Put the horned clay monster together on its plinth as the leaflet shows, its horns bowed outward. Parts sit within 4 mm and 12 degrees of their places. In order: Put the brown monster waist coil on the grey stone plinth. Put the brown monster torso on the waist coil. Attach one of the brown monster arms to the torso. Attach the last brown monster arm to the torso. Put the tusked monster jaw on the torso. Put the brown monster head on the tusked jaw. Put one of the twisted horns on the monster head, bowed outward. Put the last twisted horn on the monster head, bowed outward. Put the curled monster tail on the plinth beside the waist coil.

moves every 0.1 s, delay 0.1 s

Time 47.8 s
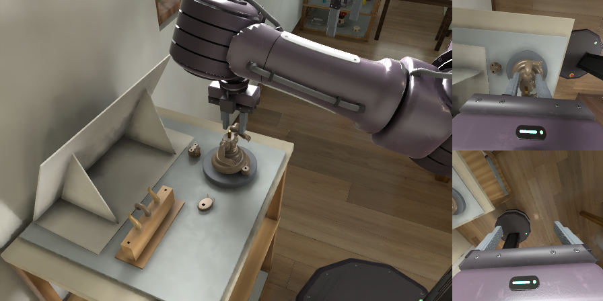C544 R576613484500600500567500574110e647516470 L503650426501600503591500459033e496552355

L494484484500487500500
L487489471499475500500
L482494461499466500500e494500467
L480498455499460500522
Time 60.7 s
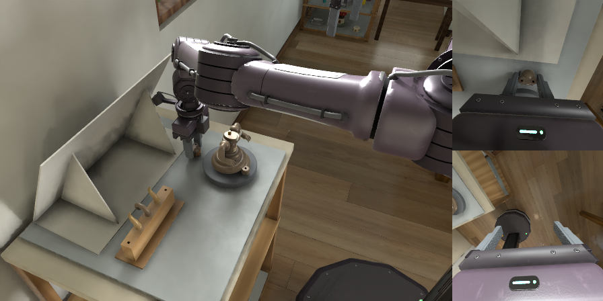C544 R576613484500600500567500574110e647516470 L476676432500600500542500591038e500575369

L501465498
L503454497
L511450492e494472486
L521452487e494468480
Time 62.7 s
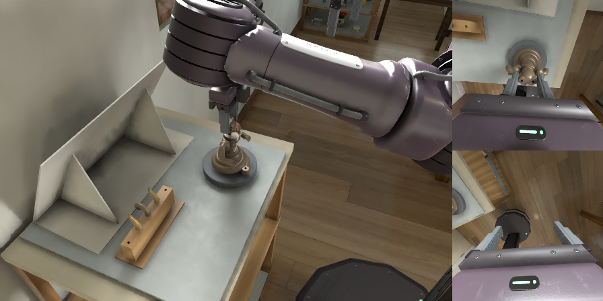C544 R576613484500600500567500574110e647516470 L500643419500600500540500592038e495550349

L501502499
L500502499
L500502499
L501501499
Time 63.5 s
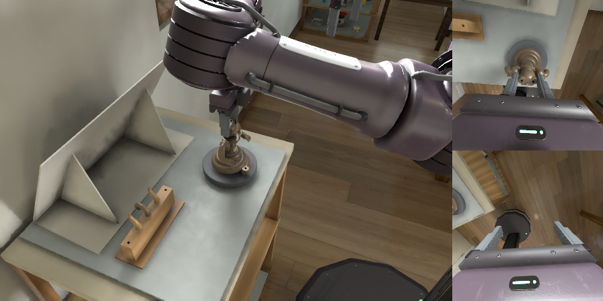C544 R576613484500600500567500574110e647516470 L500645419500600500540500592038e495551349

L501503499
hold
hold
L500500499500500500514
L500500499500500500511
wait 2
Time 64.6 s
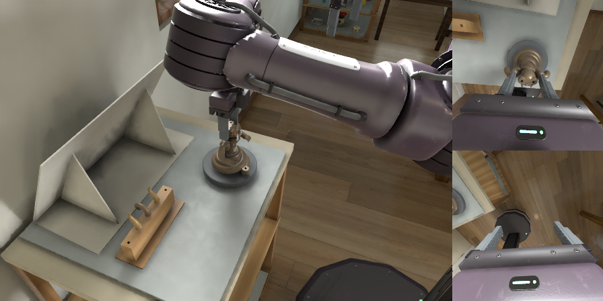C544 R576613484500600500567500574110e647516470 L500646419500600500540500592049e495552350

L499481497
L490477488
L479479478
L469492469e498496473
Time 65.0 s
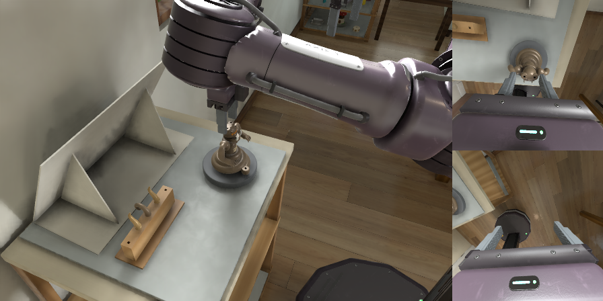C544 R576613484500600500567500574110e647516470 L498639417500600500540500592049e495549346

L463504464500500500475e497502470
L461509462e497507471
L462511461e499505474
L463512462
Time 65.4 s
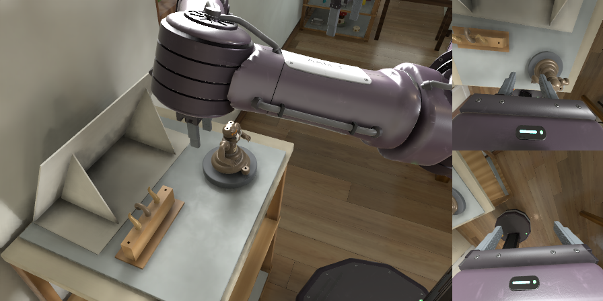C544 R576613484500600500567500574110e647516470 L482639403500600500540500592049e493550332

L463511463
L465512465
L469512470
L479513479
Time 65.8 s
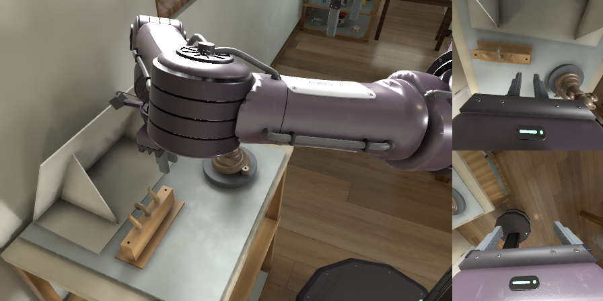C544 R576613484500600500567500574110e647516470 L465645387500600500540500592024e493553322

L489512488
L496506495
hold
L502499500
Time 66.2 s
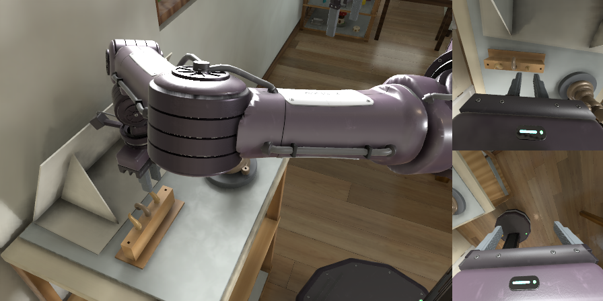C544 R576613484500600500567500574110e647516470 L458650380500600500540500592024e493555319

hold
hold
hold
hold
L502499501
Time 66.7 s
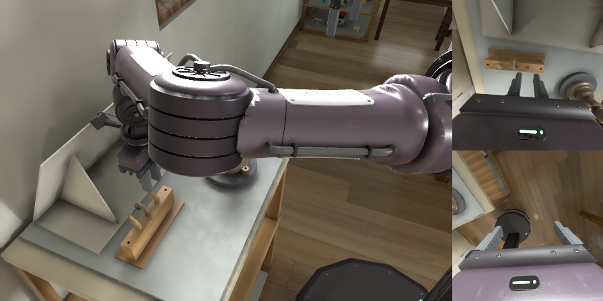C544 R576613484500600500567500574110e647516470 L459650380500600500540500592024e493555319

hold
hold
hold
L501507499e499500506
L501515499
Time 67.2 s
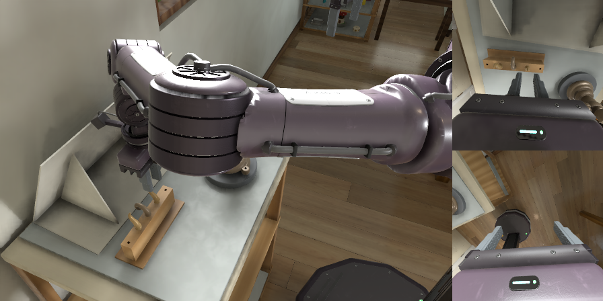C544 R576613484500600500567500574110e647516470 L459650381500600500540500592024e493555320

L501523499
L501528499e496519507
L501524499
L501516499500500500482
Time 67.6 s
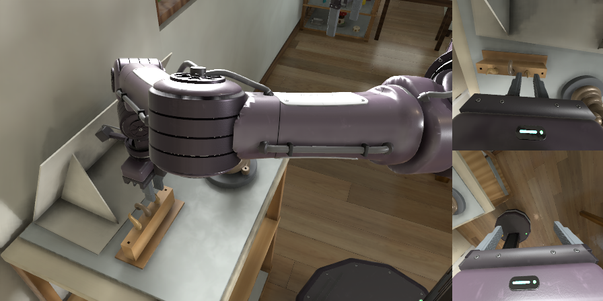C544 R576613484500600500567500574110e647516470 L459660381500600500540500592024e492560321

L501507500
hold
hold
L501498499
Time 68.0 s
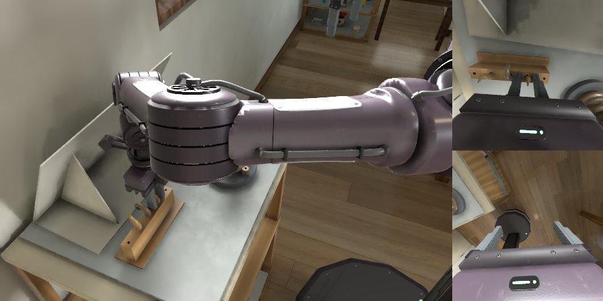C544 R576613484500600500567500574110e647516470 L459665381500600500540500592018e492562322

hold
hold
L501494500
L502488500
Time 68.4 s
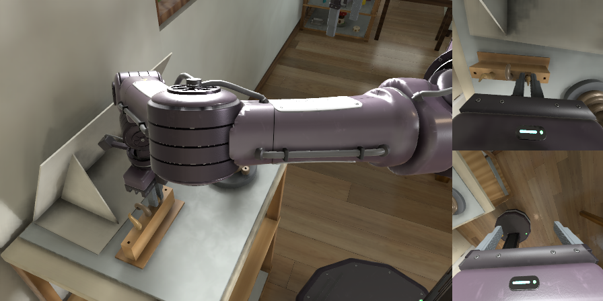C544 R576613484500600500567500574110e647516470 L459664381500600500540500592011e492562322

L504482502500503500500
L507478506500508500500
L516476515500516500500
L525476524500525500500
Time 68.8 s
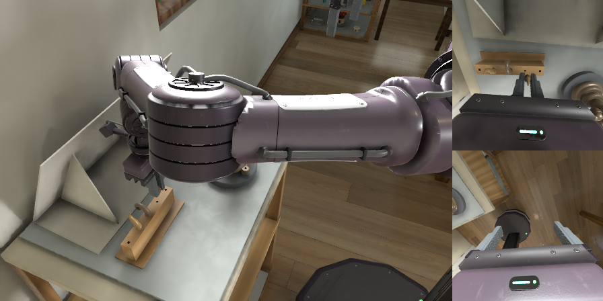C544 R576613484500600500567500574110e647516470 L461656383500600500548500588011e492559321

L530478529500531500500e500485518
L533480531500534500500e501483523
L535481533500535500500
L535482533500535500500
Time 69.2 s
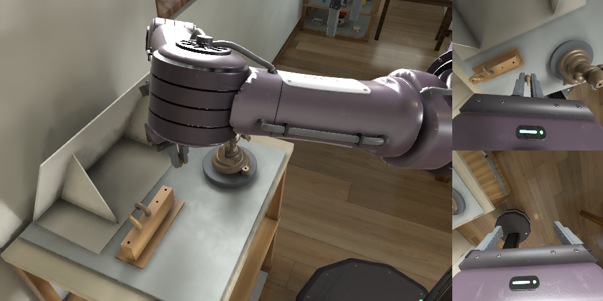C544 R576613484500600500567500574110e647516470 L474647396500600500584500555011e493553327

L534482533500535500500
L534483533500535500500
L533484532500535499500e507485533
L532485530500533499500
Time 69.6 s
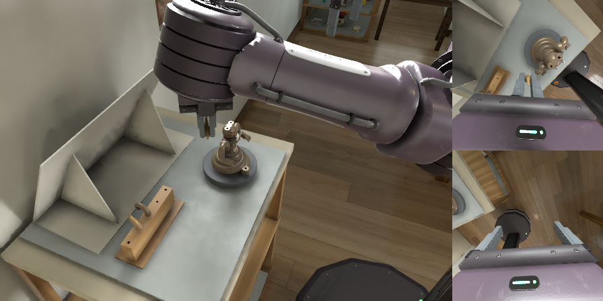C544 R576613484500600500567500574110e647516470 L489639411500600500600500503011e494547339

L528488526500528500500
L522492521500523500500
L513498513500515500500
L507504505501507500500
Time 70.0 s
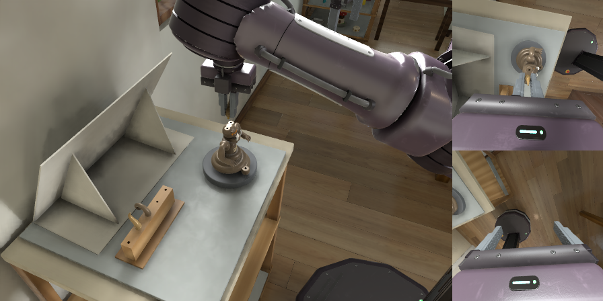C544 R576613484500600500567500574110e647516470 L501635422500600499593500463011e498542350

L502505501
L500501499
L500499498500500500500
hold
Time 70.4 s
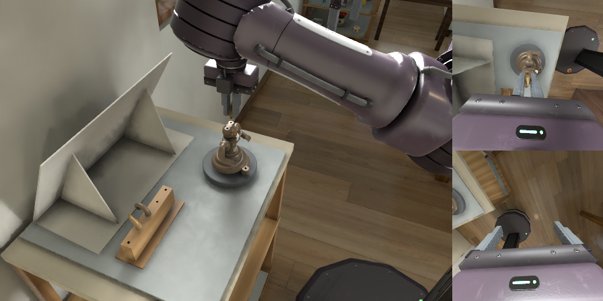C544 R576613484500600500567500574110e647516470 L502636423500600500592500460011e498543352

L501500499
L500502498
L500504497499500501500
L500504498
L501504499
